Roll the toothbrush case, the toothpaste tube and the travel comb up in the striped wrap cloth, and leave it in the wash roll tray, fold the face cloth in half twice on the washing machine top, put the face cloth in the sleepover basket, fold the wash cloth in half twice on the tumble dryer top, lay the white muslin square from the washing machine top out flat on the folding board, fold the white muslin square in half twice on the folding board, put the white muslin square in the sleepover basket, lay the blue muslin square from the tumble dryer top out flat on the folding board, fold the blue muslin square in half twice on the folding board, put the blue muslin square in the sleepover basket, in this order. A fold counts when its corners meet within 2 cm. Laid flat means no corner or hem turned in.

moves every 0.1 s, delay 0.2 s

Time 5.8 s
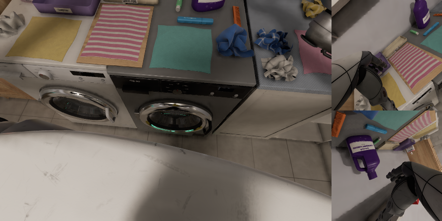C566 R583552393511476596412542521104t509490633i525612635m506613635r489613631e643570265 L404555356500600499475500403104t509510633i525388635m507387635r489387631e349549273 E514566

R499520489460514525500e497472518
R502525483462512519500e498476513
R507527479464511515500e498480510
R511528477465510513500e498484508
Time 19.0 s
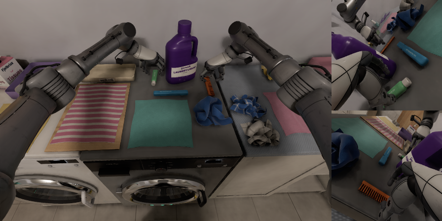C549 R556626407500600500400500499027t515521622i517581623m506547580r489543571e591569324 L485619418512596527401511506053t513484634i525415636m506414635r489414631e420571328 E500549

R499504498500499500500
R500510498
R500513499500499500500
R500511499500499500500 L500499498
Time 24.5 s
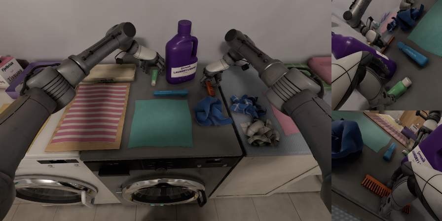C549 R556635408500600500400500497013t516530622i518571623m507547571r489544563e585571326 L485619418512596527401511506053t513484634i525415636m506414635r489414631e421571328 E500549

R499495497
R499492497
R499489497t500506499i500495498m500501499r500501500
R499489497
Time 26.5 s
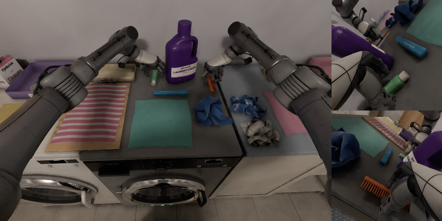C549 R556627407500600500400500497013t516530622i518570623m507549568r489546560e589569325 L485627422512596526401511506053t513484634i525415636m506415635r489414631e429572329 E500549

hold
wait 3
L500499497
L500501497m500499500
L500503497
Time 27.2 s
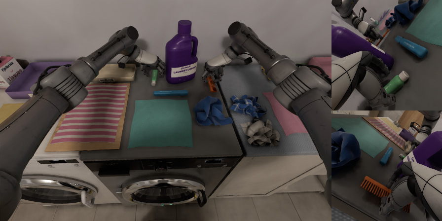C549 R556627407500600500400500497013t516530622i518570623m507549568r489546560e589569325 L485627422512596527401511506053t513484634i525415636m506415635r489414631e429572329 E500549

L501504497m500498500
L501504497501500501500
L501504496
L501504497
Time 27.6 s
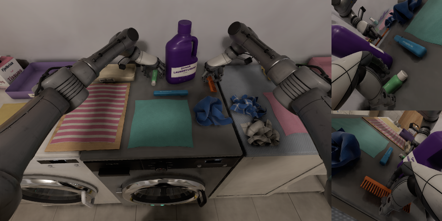C549 R556627407500600500400500497013t516530622i518570623m507549568r489546560e589569325 L485628422512596527401511506053t513484634i525415636m506415635r489414631e429572329 E500549

L501504497
L501503497
Rt501507498i500496499
Lm501498500
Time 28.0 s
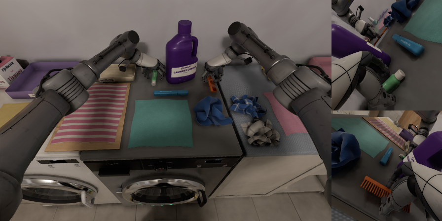C549 R556627407500600500400500497013t516530622i518570623m507549568r489546560e589569325 L485630421512595527401511507053t513484634i525415636m506414635r489414631e429574329 E500549

hold
hold
Lt501497500i500504500m500503500r500503500
Lt501495500i500505500m499505500r500505500
Li500506500m499505500r500505500
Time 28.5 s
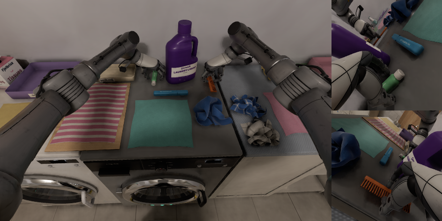C549 R556627407500600500400500497013t516531622i518571623m507549568r489546560e589569325 L485631421512595527401511507053t513484634i525415636m507414635r489414631e429574329 E500549

Lt501496500i500506500m500505500r500505500
Lt501496500i500506500m500505500r500505500
Li500506500m500505500r500505500
Lt501497500i500506500m500505500r500505500
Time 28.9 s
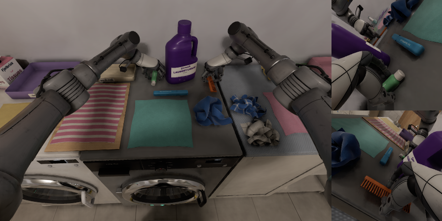C549 R556627407500600500400500497013t516531622i518571623m507549568r489546560e589569325 L485631421512596527401510507042t514479634i525422636m506420635r489419631e429574329 E500549

Lt501496500i500506500m500505500r500505500
Li500506500m500505500r500505500
Lt501496500i500506500m500505500r500505500
Lt501496500i500506499m500505500r500505500
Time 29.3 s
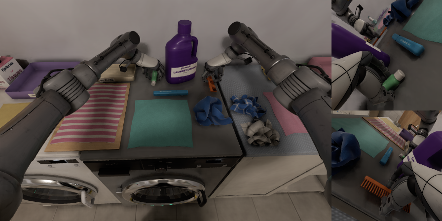C549 R556627407500600500400500497013t516531622i518571623m507549568r489546560e589569325 L485631421511596527401510507031t514475634i525429636m507427635r489426631e429574329 E500549

Lt500499500i500502499m500505500r500505500
Lt500501500m500505500r500505500
Lt500498500i500501500m500501500r500505500
Lt501492498i500504499r500505500
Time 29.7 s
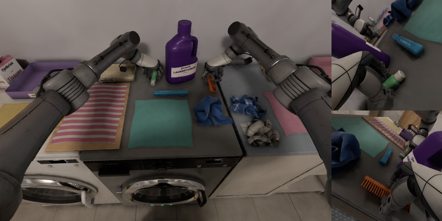C549 R556627407500600500400500497013t516531622i518571623m507549568r489546560e589569325 L485631421511596527401510507023t515473634i525434636m507433635r489433631e429574329 E500549

Lt501486497i499506498m500501498
Lt501485496i499508497m500503498
Lt501487497i499508498m500504498r500503499
Lt501487497
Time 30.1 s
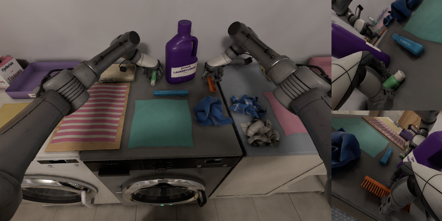C549 R556627407500600500400500497013t516531622i518571623m507549568r489546560e589569325 L485631421511596527401510507022t515472634i525434635m507433635r489438632e429574329 E500549

L500498495t501487497
Lt501487497
L499498496t501487497
Lt501487497
Lt501486497
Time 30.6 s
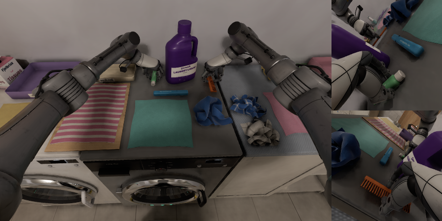C549 R556627407500600500400500497013t516531622i518571623m507549568r489546560e589569325 L485631421511596527401510506021t515471634i525435636m507434635r489438632e428574329 E500549

Lt501486497
R499489495 L497489495t501487497
R500476492 L492477492t501487497m500503499
R500468490 L488470488500499500500t501487497
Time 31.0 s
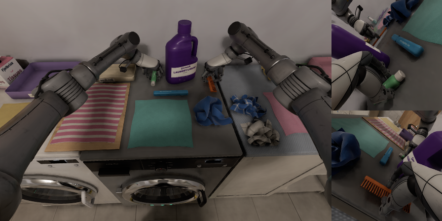C549 R556627407500600500400500497013t516531622i518571623m507549568r489546560e589569325 L485630420511596527401510507021t515471634i525435636m507434635r489438632e428574328 E500549

R499466489 L486469486500497500500t501487497e471493495
R496471486500504501500 L484473484500494500500t501487497e467495492
R492476481500509500500 L482477482500491499500t501487497e463498488
R490480477500512500500e530500483 L482479480500489499500t501487497
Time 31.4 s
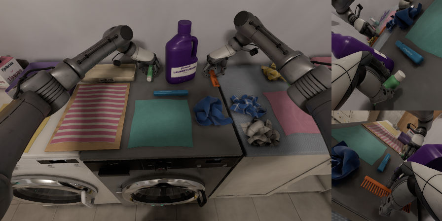C549 R556614404500600501400500498013t516531622i518571623m507549568r489546560e597567323 L481619416510596528400509503021t515471634i525435636m507434635r489438632e416573327 E500549

R489481475500513501500 L481479479500489499500t501487497
R489481474500514501500 L481479479500489500500t501487497
R488481474499514501500 L482480481499488500500t501487497
R487483476500513501500 L483481482499488500500t501487497i498508497
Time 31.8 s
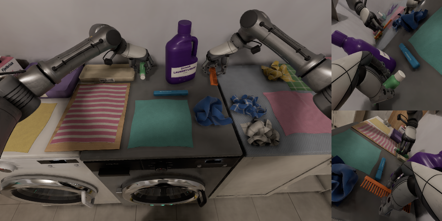C549 R552606395500600501401500515013t516531622i518571623m507549568r489546560e610567315 L472610409506595530401510487021t515471634i525435636m507434635r489438632e399572320 E500549

R486488479500513501500 L483483482500488499500t501487497
R484493482500514501500 L484489483500488499500t501487497r500503499
R483498485499514500500 L485494484500487500500t501487497
R482501487500513500500 L486497484500486500500t501487497
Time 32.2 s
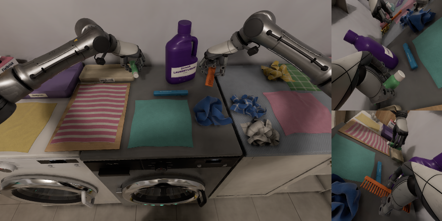C549 R546600386500600501406500535013t516531622i518571623m507549568r489546560e619566309 L465603401501595530405510470021t515471634i524435635m507434635r489438632e387570314 E500549

R482501487500513501500 L486497485500486500500t501487497
R482501486500513501500 L487498485500486500500t501487497
R482501486500513501500 L487497485500486500500t501487497
R482501486500513500500 L487498485500486500500t501487497
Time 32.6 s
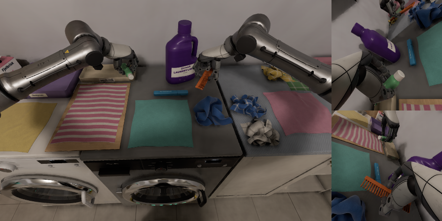C549 R539601381500600500415500553013t516531622i518571623m507549568r489546560e621568307 L459601395495595529413510451021t515471634i524435635m507434635r489439631e379571308 E500549

R482501487500513500500 L486498485500486501500t501487497m499502500
R482502487501514500500 L486497485500486501500t501487497
R482502487501514500500 L487497484500486500500t501487497
R482501487500513500500 L487498484500487500500t501487497m500503499
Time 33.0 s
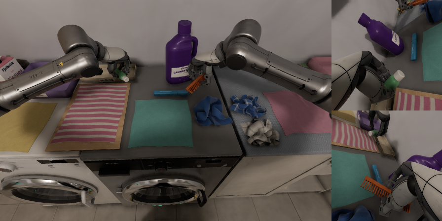C549 R531601375500600500427500569013t516531622i518571623m507549568r489546560e620571307 L453601389489595528426510434021t515471634i524435635m506434635r489440631e375574303 E500549

R482500487500513500500 L487498485500486500500t501487497
R482501486500513500500 L487498485499486500500t501487497
R482501486500514499500 L487498485499486501500t500487497
R482501486500513499500 L487497485500486501500t500487497
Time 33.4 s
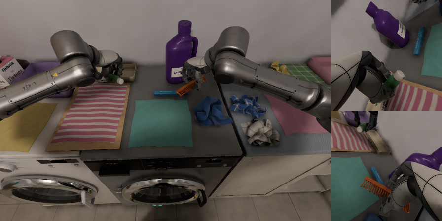C549 R524602370500600501443499582013t516531622i518571623m507549568r489546560e615576310 L447600383484596525441511420021t515471634i524435635m506434636r489440631e372576298 E500549

R482501487500513500500 L487497485500486501500t500487497
R482501487500513500500 L487497486500486501500t500487497
R482501487500514499500 L487496486500486501500t500487497
R482501486500514499500 L487497485499486500500t500487497
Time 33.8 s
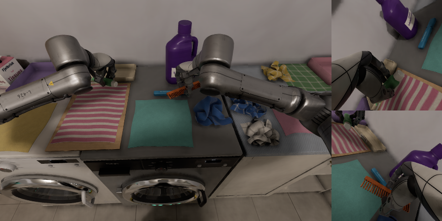C549 R516603365500600501460499592013t516531622i518571623m507549568r489546560e608580313 L441599377479596521459511410021t515471634i524435635m506434636r489440631e370577295 E500549

R482501486500513500500 L487497485499486500500t500487497
R482501487500513500500 L487497486500486501500t500487497
R482502486500513499500e474498512 L488497486500486501500t500487497
R482501486500513499500e476489514 L488498486499486501500t500487497
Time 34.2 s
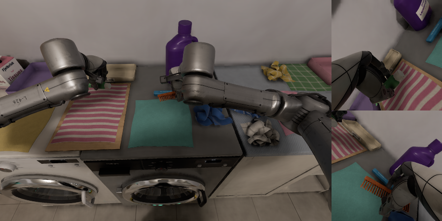C549 R508604360500600501479499598013t516531622i518571623m507549568r489546560e598583318 L434598371476596516478511403021t515471634i524435635m506434636r489440631e369578294 E500549

R483501487500513500500e477485514 L487497486499486501500t500487497
R488500491500510500500e483489510 L491498489499490501500t500487497
Lt500487497
R501499498 Lt500487497
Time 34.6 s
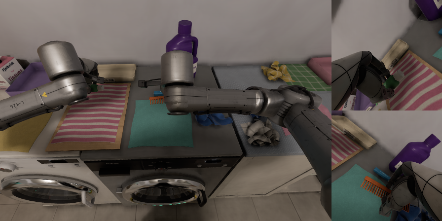C549 R501605355500600501499499600013t516531622i518571623m507549568r489546560e588581323 L428598366473596511498510401021t515471634i524435635m506434636r489440631e368578293 E500549

Lt499487497
L502498499t499487497
R500499499 Lt499487497
Lt499487496m500503498
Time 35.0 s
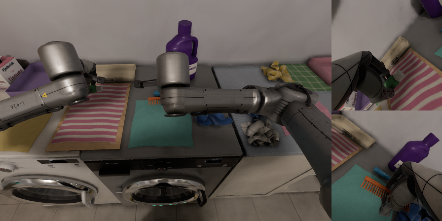C549 R500605354501600501500499600013t516531622i518571623m507549568r489546560e585580324 L428598365472595509500510400021t515471634i524435635m506434636r489440631e368578293 E500549

R501500500 L502499500t499487496i500508497r499500500
R502500501 Lt499487497
R502500500 L502499500t499487497m500503499
Lt499487497r501500500
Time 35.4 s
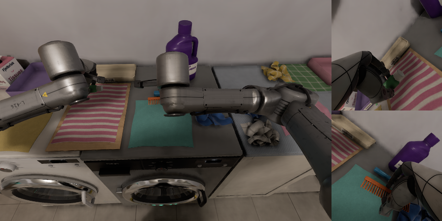C549 R500605355501600501500499600013t516531622i518571623m507549568r489546560e586580324 L428598365472596509500510400021t515471634i525435635m506434635r488440631e369578293 E500549

L501498499t499487497
Lt499487497r500501500 B500501500
Lt499487497 B500506500
Lt499487497 B500516500
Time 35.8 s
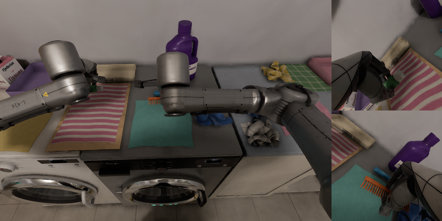C549 R500605355501600501500499600013t516531622i518571623m507549568r489546560e586580324 L428598365472595509500510400021t515471634i525435635m507434635r489440631e369578293 E500549

Lt499487497 B501528500
Lt499487497 B501539500
Lt499487497 B501548501
Lt499487497 B501555501
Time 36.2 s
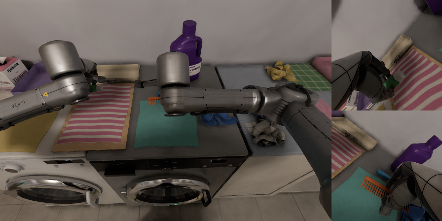C549 R500605355500600501500499600013t516531622i518571623m507549568r489546560e586580324 L428597365471595509500510400021t515471634i525435635m507434635r488440631e369578293 E500549

Lt499487497 B502560500
Lt499487497 B502564500
Lt499487497 B501566501
Lt499487497 B501567501
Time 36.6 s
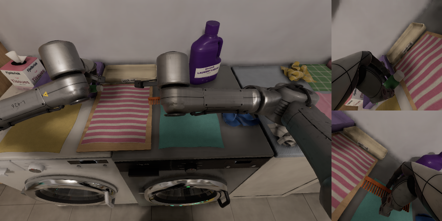C549 R500605355501600501500499600013t516531622i518571623m507549568r489546560e589580324 L428598365472595509500510400021t515471634i525435635m507434635r488440631e372578293 E500549

Lt499487497 B502564500
Lt499487497 B502558500
Lt499487497 B501552501
Lt499487497 B501544501
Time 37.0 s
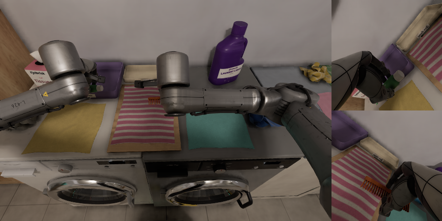C549 R501605355501600501500499600013t516531622i518571623m507549568r489546560e590580324 L429598365472596509500510400021t515471634i525435635m507434635r488440631e373578293 E500549

Lt499487497 B501535500
Lt499487497 B501524500
Lt499487497 B500513500
Lt499487497
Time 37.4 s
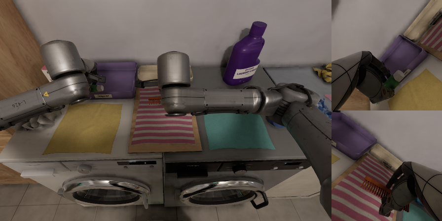C549 R501605355501600501500499600013t516531622i518571623m507549568r489546560e588580324 L429598365472596509500510400021t515471634i525435635m507434635r488440631e371578294 E500549

Lt499487497
Lt499487497
Lt499487497
Lt499487497
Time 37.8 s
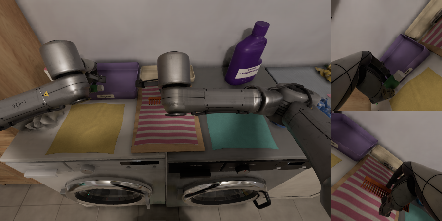C549 R501605355501600501500499600013t516531622i518571623m507549568r489546560e586580324 L429598365472595509499510400021t515471634i525435635m507434635r488440631e369578294 E500549

Lt499487497
Lt499487497
Lt499487497i498508498
Lt499487497
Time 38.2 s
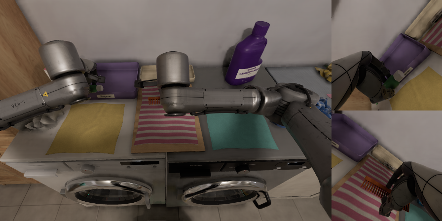C549 R501605355501600501500499600013t516531622i518571623m507549568r489546560e586580324 L428598365472596509500510400021t515471634i525435635m507434635r488440631e369578293 E500549

Lt499487497
R500502499 Lt499487497r501501499
R499511498e503497500 Lt499487497
R498521497e505496500 Lt499487497
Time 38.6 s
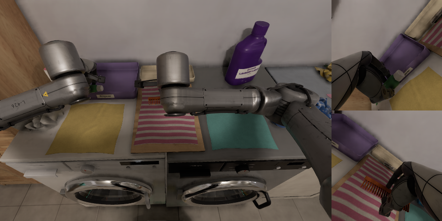C549 R500605355501600501500499600013t516531622i518571623m507549568r489546560e586580324 L428598365472595509500510400021t515471634i525435636m507434635r488440631e369578293 E500549

R499526497e504503498 Lt499487497
R499527497e502512495 Lt499487497
R498527497e500515494 Lt499487497
R498527497500500501500e500516493 Lt499487497
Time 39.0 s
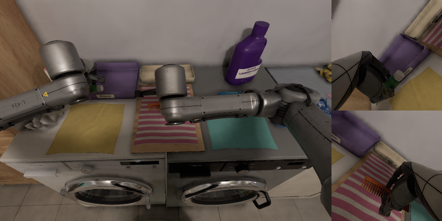C549 R499614354501600501500499600013t516531622i518571623m507549568r489546560e587580324 L428598365472596509500510400021t515471634i525435636m507434635r489440631e369578293 E500549

R498527497e500516493 Lt499487497
R498524497e499513494 Lt499487497
R499514498 Lt499487497
Lt499487497
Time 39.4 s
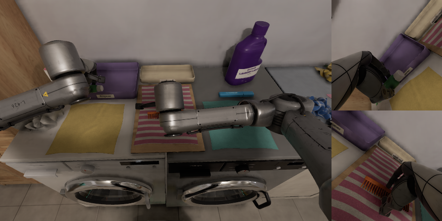C549 R498626353501600500500500600013t516531622i518571623m507549568r489546560e586586321 L428598365472595509500510400021t515471634i525435636m507434635r489440631e369578293 E500549

R501500499 Lt499487497
Lt499487497
Lt499487497
Lt499487497
Lt499487497
R502498499 Lt499487497r499500500
Lt499487497
Lt499487497
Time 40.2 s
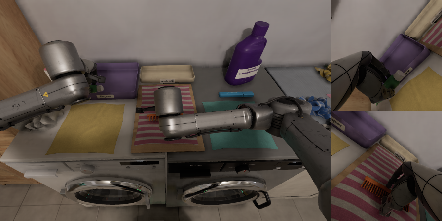C549 R498629353500600500500500600013t516531622i518571623m507549568r489546560e586588320 L428598365472596509500510400021t515471634i525435636m507434635r489440631e369578293 E500549

Lt499487497
Lt499487497
R501501499 Lt499487497
R501502499 Lt499487497
R501503498 Lt499487497
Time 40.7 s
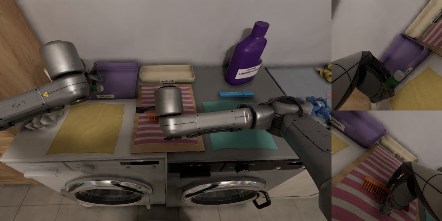C549 R498629353500600500500500600013t516531622i518571623m507549568r489546560e587588320 L428598365472596509500510400021t515471634i525435636m507434635r488440631e369578293 E500549

R501503498 Lt499487497
R500504498 Lt499487497
R500504499 Lt499487497
R500504499 Lt499487497
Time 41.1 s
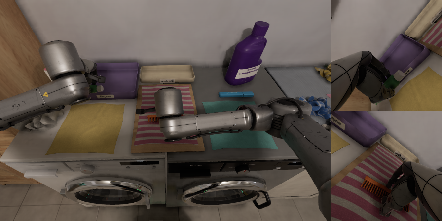C549 R498630353500600500500500600013t516531622i518571623m507549568r489546560e587589319 L428598365472595509500510400021t515471634i525435636m507434635r488440631e369578293 E500549

R501504498 Lt499487497
R501503498 Lt499487497
R501503498 Lt499487497
R500504498 Lt498487497
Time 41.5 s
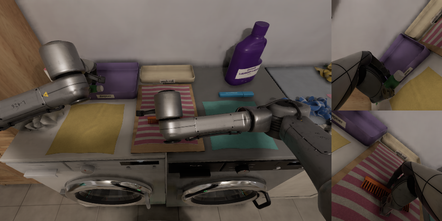C549 R498632353500600500500500600013t516531622i518571623m507549568r489546560e586590319 L428598365472596509500510400021t515471634i525435636m507434635r488440631e369578293 E500549

R501499499 Lt498488497
Lt498487497m500503499
Lt498487497
Lt498487497
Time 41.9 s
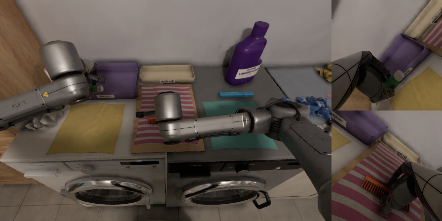C549 R498633353500600500500500600013t517531622i518571623m507549568r489546560e586591319 L428598365472595509500510400021t515471634i525435636m507434635r488440631e369578293 E500549

Lt498488497
Lt498488497
Rt500505498i500496499 Lt498488497
R500498499t500502500i500499500 Lt498487497
Rt500499500i500501500 Lt498487497
R501498499 Lt498488497
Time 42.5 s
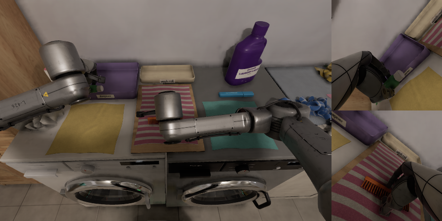C549 R498633353500600500500500600013t517531622i518571624m507549568r489546560e586591319 L428598365472596509500510400021t515471634i525435636m507434635r488440631e369578293 E500549

R501498499t500499500i500501500 Lt498488497
Rt500497500i500502500m500499502r500499502 Lt498488497
Rt499494500i499506500m500499506r500499506 Lt498488497
Rt499491500i499508500m500500506r500497507 Lt498488497
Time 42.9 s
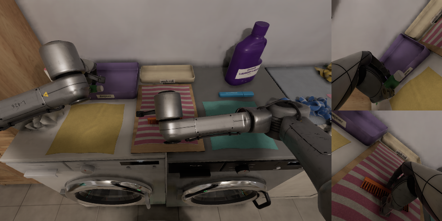C549 R498633353500600500500500600014t516530622i518572624m507549568r489546560e586591319 L428598365472596509500510400021t515471634i525435636m507434635r488440631e369578293 E500549

Rt499492500i499507500m500500507r500498507 Lt498488497
Rm500500506r500499505 Lt498488497
Rm500499505 Lt498488497
Lt498488497
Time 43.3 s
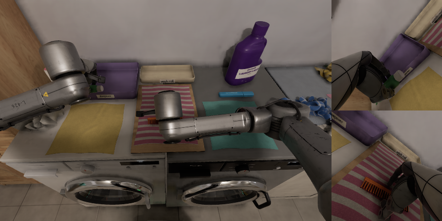C549 R498632353500600500500500600026t515522622i517580624m507548575r489543568e586591319 L428598365472595509500510400021t515471634i525435636m507434635r488440631e369578293 E500549

Rr500500501 Lt498488497
Lt498488497
R501498499 Lt498488497
R501494499 Lt498488497
R501488499 Lt498488497
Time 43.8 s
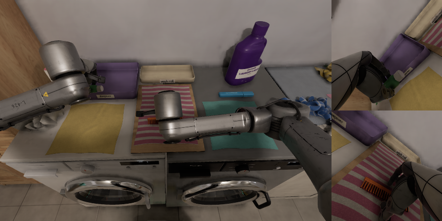C549 R498632353500600500500500600028t515520622i516582624m507547580r489543571e586591319 L428598365472595509500510400021t515471634i525435636m507434635r488440631e369578293 E500549

R502478499 Lt498488497
R502471500 Lt498488497
R501478499 Lt498488497
Lt498488496
